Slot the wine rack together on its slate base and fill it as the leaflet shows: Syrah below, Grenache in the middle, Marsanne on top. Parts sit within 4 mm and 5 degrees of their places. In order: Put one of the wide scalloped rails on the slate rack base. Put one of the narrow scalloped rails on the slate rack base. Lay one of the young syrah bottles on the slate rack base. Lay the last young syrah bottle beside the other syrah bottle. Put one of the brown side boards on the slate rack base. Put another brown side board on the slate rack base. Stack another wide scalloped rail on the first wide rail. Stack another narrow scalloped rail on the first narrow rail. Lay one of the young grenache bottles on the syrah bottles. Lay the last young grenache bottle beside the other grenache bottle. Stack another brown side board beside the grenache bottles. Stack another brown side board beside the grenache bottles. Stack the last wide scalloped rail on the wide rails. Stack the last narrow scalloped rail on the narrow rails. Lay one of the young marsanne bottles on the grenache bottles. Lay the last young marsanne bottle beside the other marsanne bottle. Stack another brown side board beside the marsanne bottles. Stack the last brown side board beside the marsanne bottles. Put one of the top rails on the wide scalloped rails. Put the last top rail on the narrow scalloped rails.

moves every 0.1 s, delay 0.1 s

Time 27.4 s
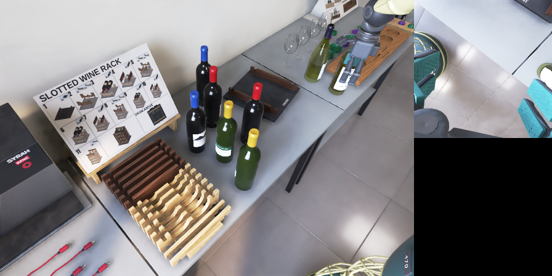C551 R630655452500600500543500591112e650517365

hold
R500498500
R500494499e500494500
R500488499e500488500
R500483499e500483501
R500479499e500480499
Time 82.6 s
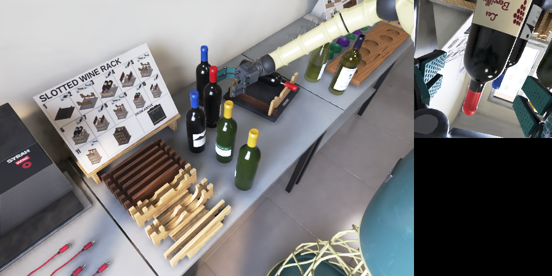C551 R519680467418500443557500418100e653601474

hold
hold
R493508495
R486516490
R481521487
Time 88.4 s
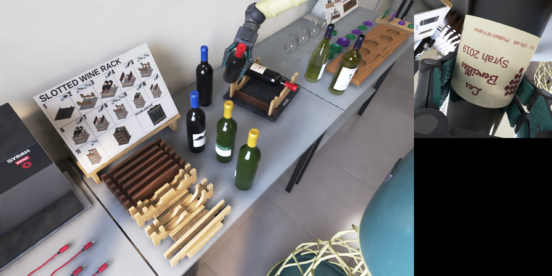C551 R529663475466555424594524476073e634563468

R515501511514487497500e490487495
R515501511514488497500
R515502512514488497500
R515503512514487496500
R514503512514487496500
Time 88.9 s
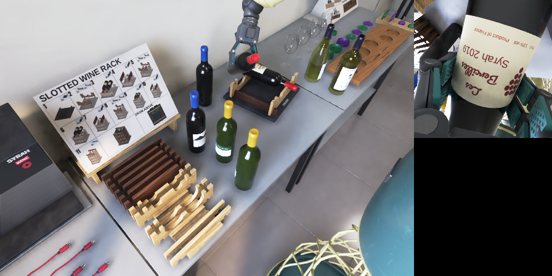C551 R537666482487575435598521505073e629555465

R513504511514487497500
R513504511514487497500
R514505511514487496500
R513506511514487496500
R511506511515487497500
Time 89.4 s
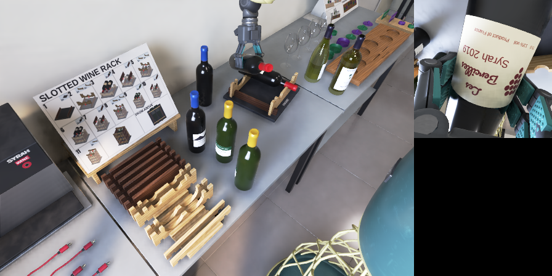C551 R545671488506589456594510533073e622548460

R511507510515488497500
R511506509514487497500e488487491
R511507509514487497500e486489491
R510508509514487497500e484488489
R509509509514487497500e481489488
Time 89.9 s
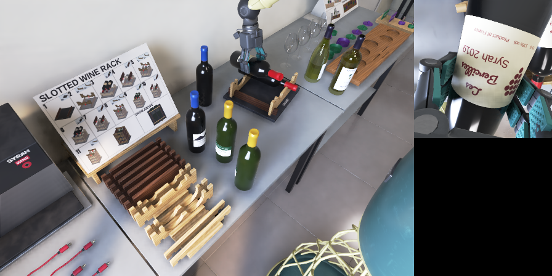C551 R551678494519597483583493556073e615542455

R509509508515487497500e478488486
R508509507515488497500e475489484
R508509506515488497500e471491482
R507511505514487497500e467494480
R506513505514487497500e462498478
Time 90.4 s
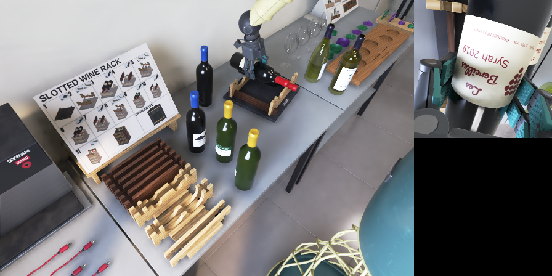C551 R556687498525596514567472569073e601537446

R505518504513489497500e459505478
R503523502510491497500e459513480
R502524501506494498500e469518488
R501520500e482518496
R500509500502499501500e492510499
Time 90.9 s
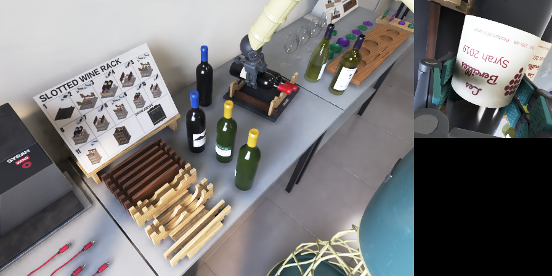C551 R558701500526590534553457573073e585545439

R501499500e497502499
hold
hold
hold
hold
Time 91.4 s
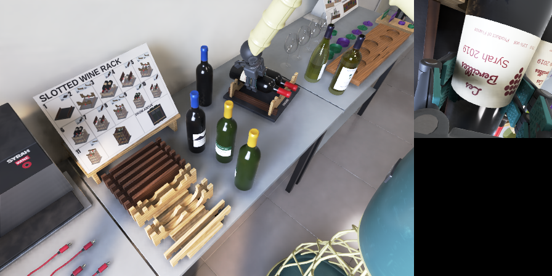C551 R558703501526590535553457573073e584545439

R500495500
hold
R499495499
hold
hold
hold
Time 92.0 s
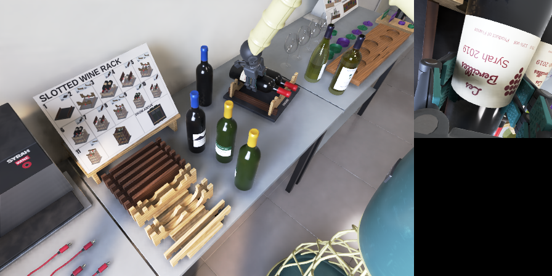C551 R558703501526590535553457573073e584545439

R500496498
R499498498
R499500499
R499501499501501500500
R500502498
R499501498
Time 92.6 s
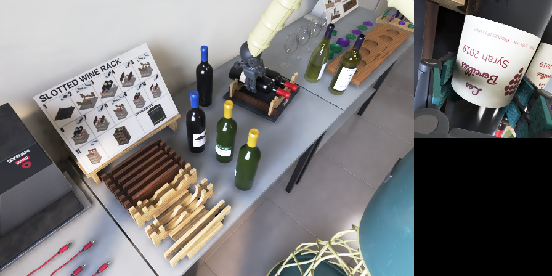C551 R558705501526590535554456572073e583548439

R499500498
R499500498501500501500
R499501498
R499501497
R499501497
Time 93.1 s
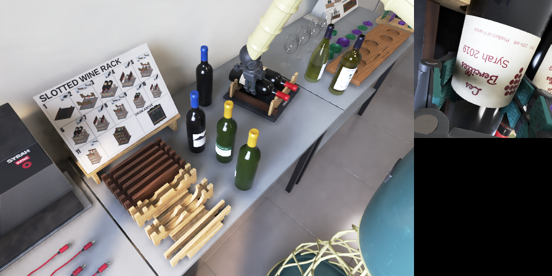C551 R557708501526590535554457572073e581550439

R500501498
R500501499
hold
hold
hold
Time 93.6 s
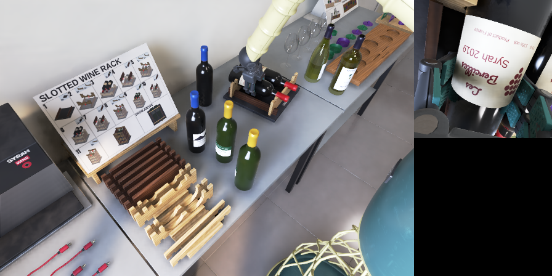C551 R557709501526590536553456572073e580551438

R500503500500500500514
R500503500500500500510
hold
hold
hold
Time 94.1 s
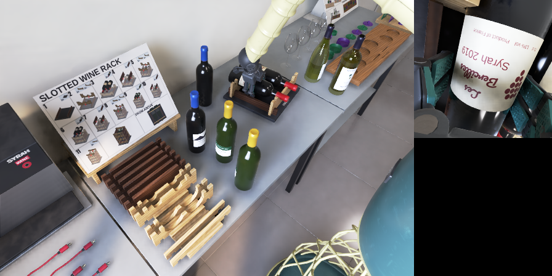C551 R557710501526590536553456572087e580552439

R500499499
hold
hold
R500498499
R497487495
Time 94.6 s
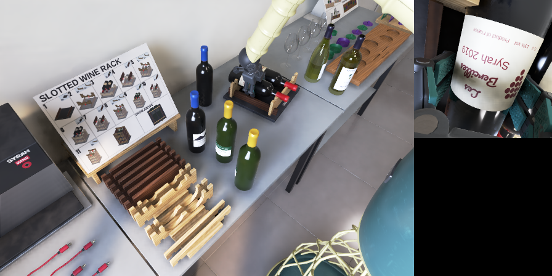C551 R557710501526590536553456572083e580551438

R493474490
R489464485e508469491
R488459481499500500478e510466490
R486456480498498500500e511463487
R483456478498495500460e512464486
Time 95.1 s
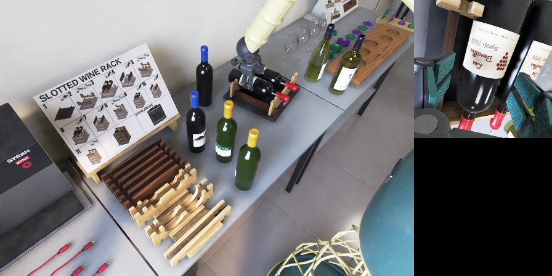C551 R551690492525590535552457573070e584535432

R481457476497493500468e514466487
R480458473496491499471e515468488
R478459471496489499500e516470489
R476462470496489499500e516474490
R475465469495489499500
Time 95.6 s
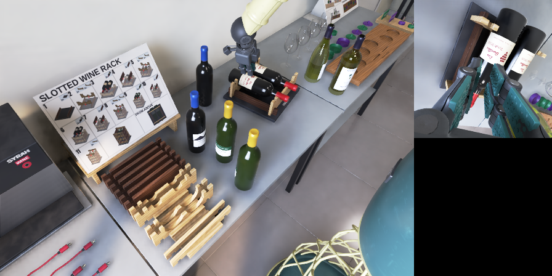C551 R540667477519592534538461584016e591517425

R474467467495489500500
R473469466496488500500
R472472463495488499500e508487493
R470475462495489499500e507491496
R470478463495489500500e503493494
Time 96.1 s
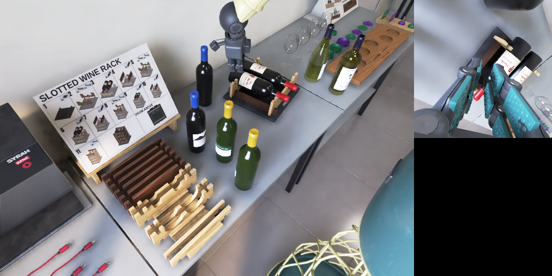C551 R525651458513594530518468593016e596508419

R469481462495488500500e499495494
R468483460496488500500e496498495
R467487459496489500500
R467490458495489500500
R467493458495489500500
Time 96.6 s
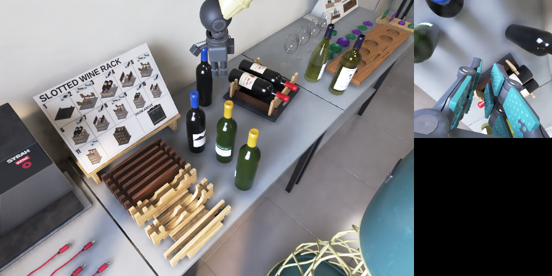C551 R507642435508597525496476597016e592507415

R467496458496488500500e485508496
R467499457496488500500e483512497
R466502457495489500500
R466507458495489500500
R467510458496488500500
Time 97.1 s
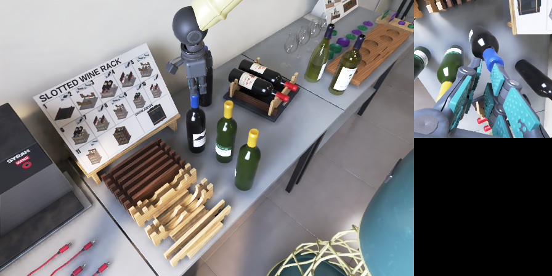C551 R489642412504598518475484595016e581513411

R468514459496488500500e476521496
R469517460495489500500
R470522463495489501500
R471526463496488501500
R472530464496488500500e473533494
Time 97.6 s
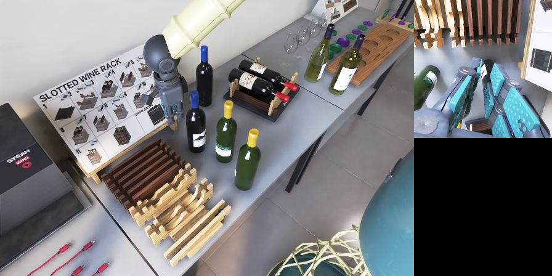C551 R472653390501599511454491588016e566526406

R473533467496489500500e474537497
R476538471495489501500
R480542475495489501500
R484546479496489501500
R486548482497491501500
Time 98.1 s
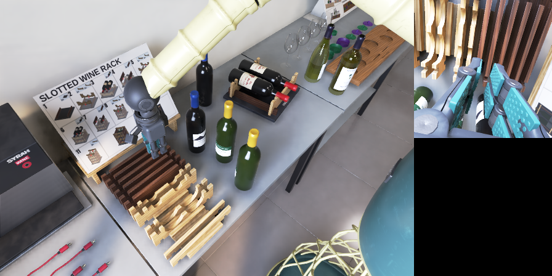C551 R459674374500600502436498577016e553548404

R490548488498494501500e484540498
R494546493499496501500e486538498
R498539498
R500530500500499501500
R500516500
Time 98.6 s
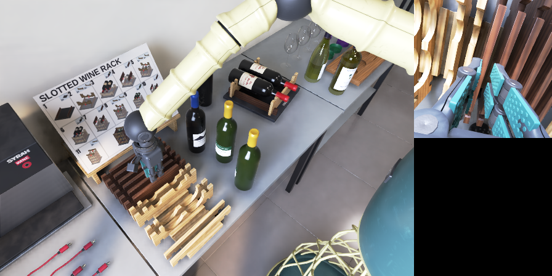C551 R456697370500600500430500572016e546566402

hold
hold
hold
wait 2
R500500500
R500501500
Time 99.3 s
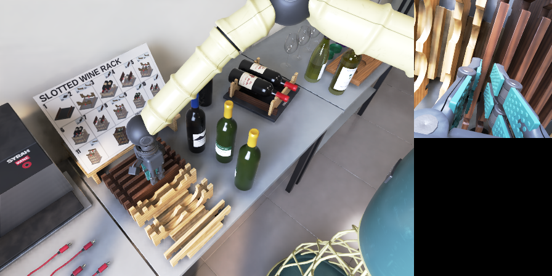C551 R456698370500600500430500572016e545566402

hold
hold
hold
R500505500
R500511500500500499500
R500518499
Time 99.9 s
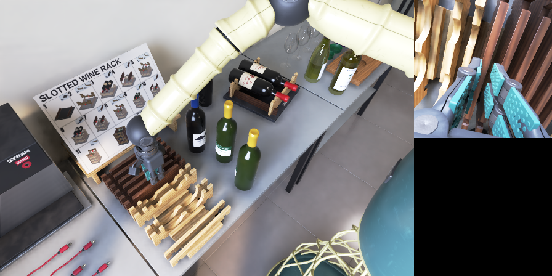C551 R456700370500600500430500572016e545569401

R500521499
R500517499
R500512499
R501507500
hold
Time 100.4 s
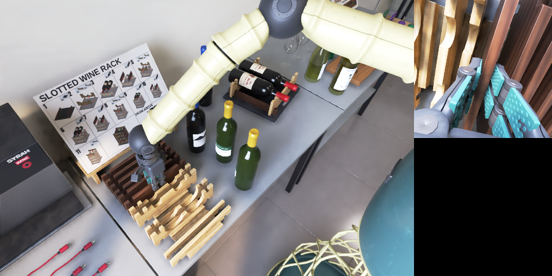C551 R456709370501600500430500572016e543575400

R500499500
R500499500500500500484
hold
hold
hold
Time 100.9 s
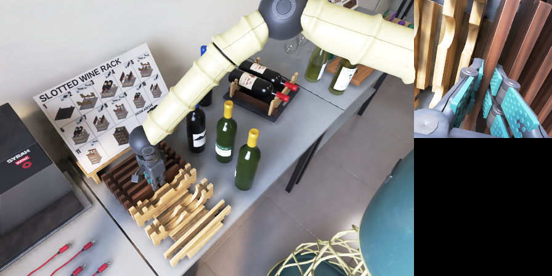C551 R456709370501600500430500572012e543574400

hold
hold
R500489500e503494504
R500477500e505485505
R500465500e507476504
R501457499e509470504
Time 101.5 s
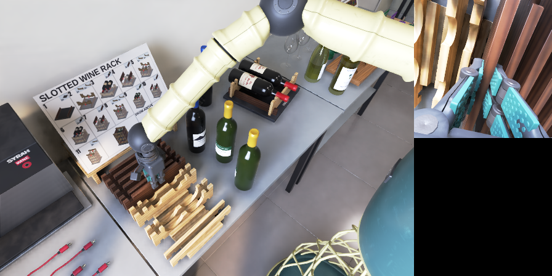C551 R456702370500600500430500572012e545568401

R503450501500501500500e512465506
R506447502500502500500
R511447503500504500500
R515448505500506499500
R519450506499508499500e523462510
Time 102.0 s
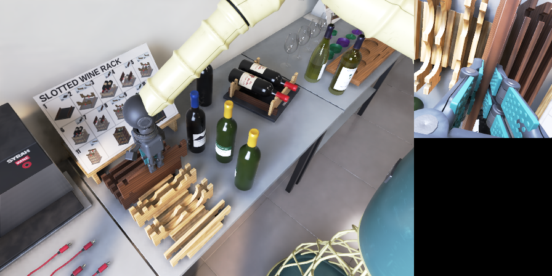C551 R459675371499600501434499575012e554546404

R522452509499510499500e527462512
R526454513500511499500e529460510
R530456515500512499500e532461510
R533460516500512500500
R535464518500511500500
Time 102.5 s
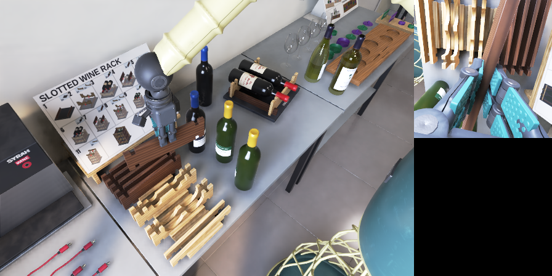C551 R473650378500600500450499587012e571524410

R537468522499512499500
R539471525499512499500e540472515
R540475527500512499500e541475515
R540478529500512499500
R540483531500511499500
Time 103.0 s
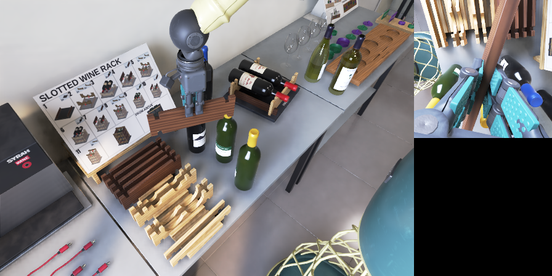C551 R494634391499600500471500596012e593507417

R540486534500511499500
R540491536500512499500e540488515
R539494537500512499500e538492516
R537498539500512499500e535494514
R535501541500512499500e533496513
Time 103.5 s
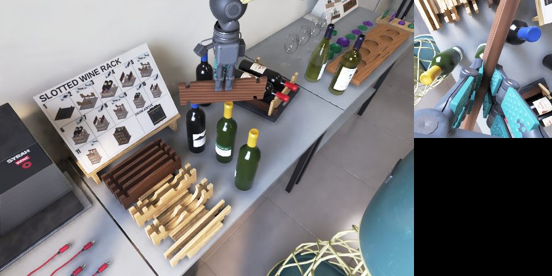C551 R516628410500600500492500600012e615501424

R534504542500512499500e530498513
R532507543501512500500e528501513
R531511545501511500500
R530513545500511499500
R527515545500512499500
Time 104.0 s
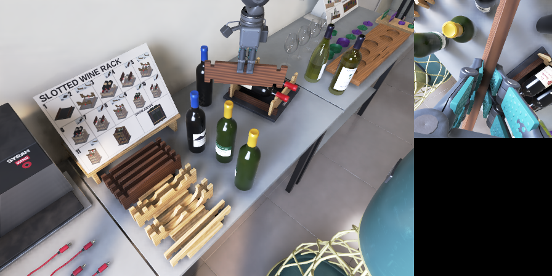C551 R534632434500600500515500599012e631502433

R524518544501512500500e514510514
R521521544501511500500e511513515
R520523544501511500500e507514515
R518527542501512500500e503517515
R515530541501512500500
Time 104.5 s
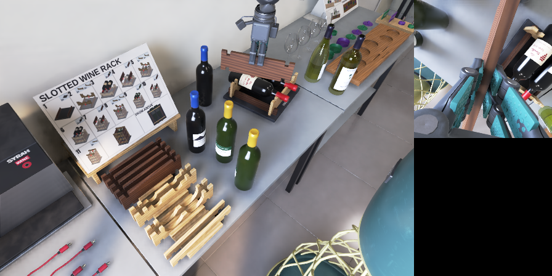C551 R546644459500600500536500593012e636510441

R513533540500512500500
R511535538500511500500
R508539534501510500500
R506542529501508500500e486528516
R503543521501506500500e487529516
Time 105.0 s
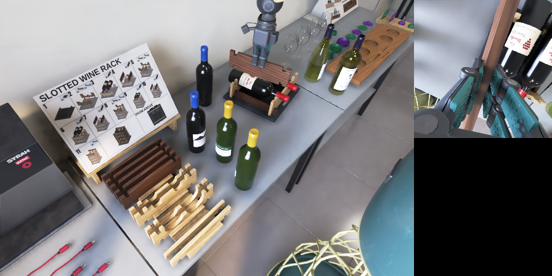C551 R553664480500600499555500584012e632524451

R502541514501504500500e486527513
R501534507
R500525501
R500513498
R500503499
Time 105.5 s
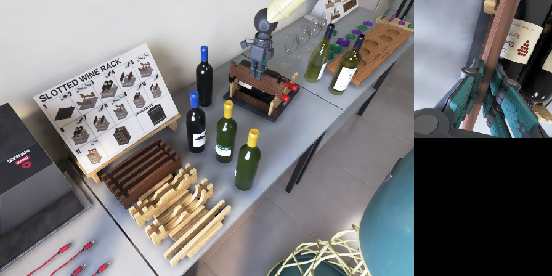C551 R554683485501600500559500581012e626534455

hold
hold
hold
R499502499
R499504498
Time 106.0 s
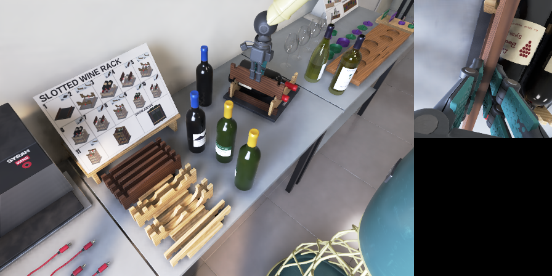C551 R554684485500600500559500581012e626535455

R500505498501500500500
R500504499
R500504499
R500504499
R499505499
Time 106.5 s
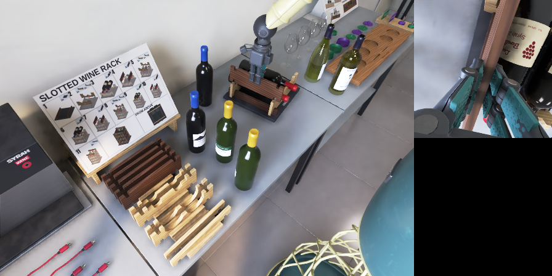C551 R554687485500600501559499581012e624536455

R499505500
R500504500
R500504499
R500505499
R500505499
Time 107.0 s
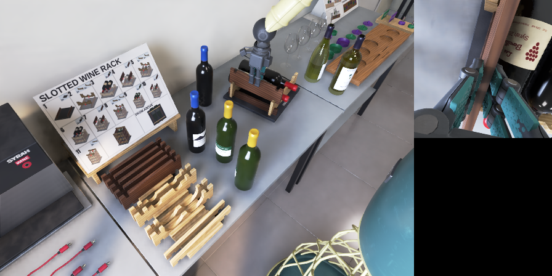C551 R554690485500600501559499581012e623537456

R500505500
R500504500
R500504500
R500504499
R500503499
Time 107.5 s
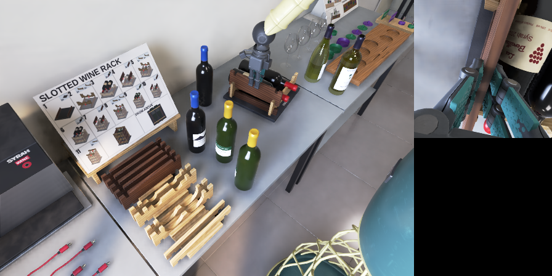C551 R554693485501600500559499581012e621540456

hold
hold
R500501500
R500501500500500500514
R500501500500500500510
hold
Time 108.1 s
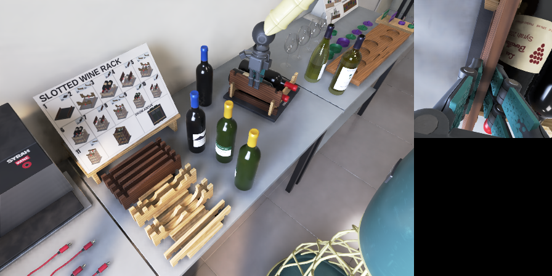C551 R554693485501600500559499581023e621540456

hold
R500497499
R500486499e507491498
R499473498500500500494e512484496
R497462493e512475491
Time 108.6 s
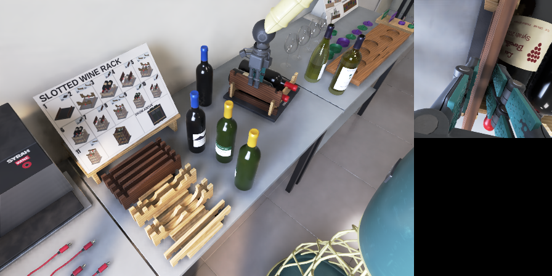C551 R553687485500600500559499581015e624536455

R495457485e510470487
R490457475500498500500e506468483
R486459468500496500500e502470481
R483463464500493499500e500474482
R481466462500490499500e498478483
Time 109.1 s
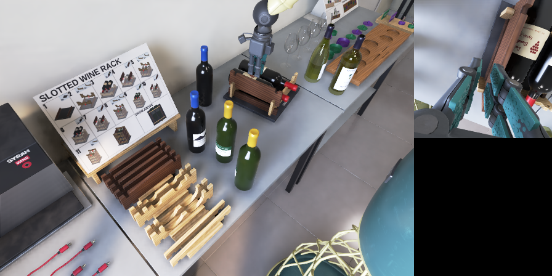C551 R548665471500600501554499584016e627519446

R478469460499488499500e495481484
R475472459499487500500e493484486
R472474460500486500500e490487486
R470477461499486500500
R468481461499487500500
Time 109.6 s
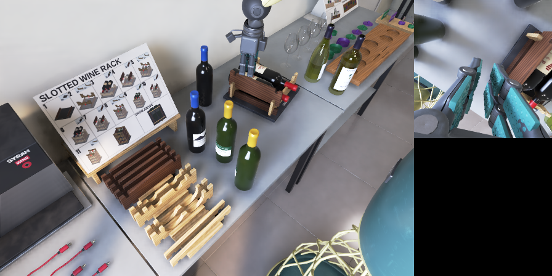C551 R533649449500600501531499595016e622511437

R467483461499487500500
R465487460500486500500e478499489
R464490460500486500500e476502491
R463494461499487500500e472505490
R462497462499487500500e470507489
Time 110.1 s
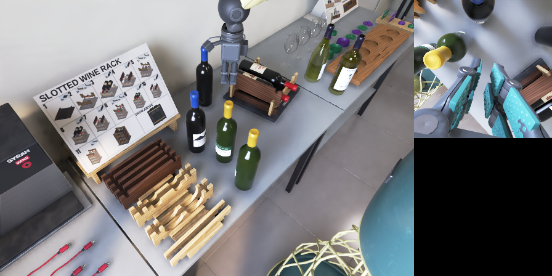C551 R514643427501600501506499600016e608510430

R460501463500486500500e468510489
R460505463500486501500
R460509464499487501500
R460512466499487500500
R460515467500486501500e463523488
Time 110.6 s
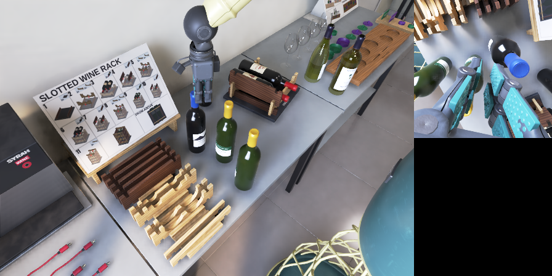C551 R494645408501600500482500598016e592515424

R460518468500486501500e464526489
R462521469500487501500e464528487
R463524471500487501500
R463528472500487501500
R464532473500487501500
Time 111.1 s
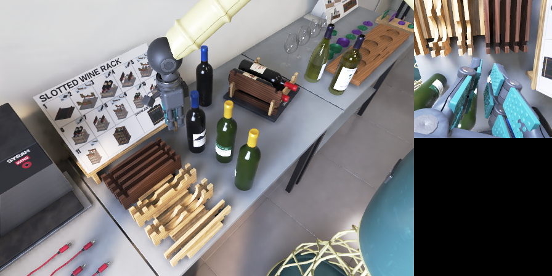C551 R470658389501600500455500589016e567534414

R466536476500486501500
R469538478500486501500e470542488
R473542481500488501500
R477545485500489501500
R483546489500491501500
